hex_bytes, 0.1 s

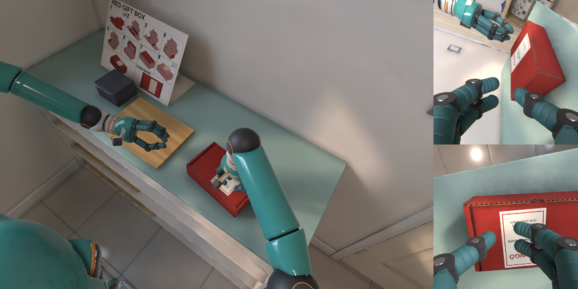R 90 694 337, 0 100 7, -73 -5 68, 20, tips 0 -20 147, 12 17 147, -12 17 147. L -129 675 469, 96 18 -22, -23 94 -25, 16, tips 0 17 145, 12 -16 147, -12 -16 146. Base. Camera 1645, 5 82 56, 100 -7 0

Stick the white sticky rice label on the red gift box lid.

8216EB77C800800800D85800800800800800800800800800800800800800800800DFB800800800800800800800800800800800800
